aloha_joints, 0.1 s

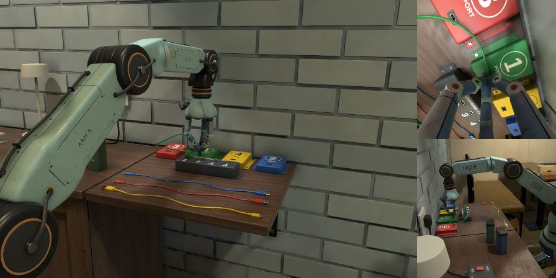R joints 15 33 50 4 85 48, 606 -147 851, -2 1 -100, 45 -89 -1, 0, tips 0 -7 146, 5 2 146, -6 3 146. Torso joints 30. Base. Camera -418 -411 1159, 94 22 -26, 23 -97 1
[0.263, 0.574, 0.865, 0.063, 1.490, 0.842, 0.00, 0.000, -0.007, 0.146, 0.005, 0.002, 0.146, -0.006, 0.003, 0.146, 0.030, 0.000, 0.000, 0.000]

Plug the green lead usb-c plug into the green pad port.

[0.262, 0.579, 0.868, 0.061, 1.481, 0.843, 0.00, 0.000, 0.000, 0.142, -0.005, -0.003, 0.139, 0.005, -0.003, 0.139, 0.030, 0.000, 0.000, 0.000]
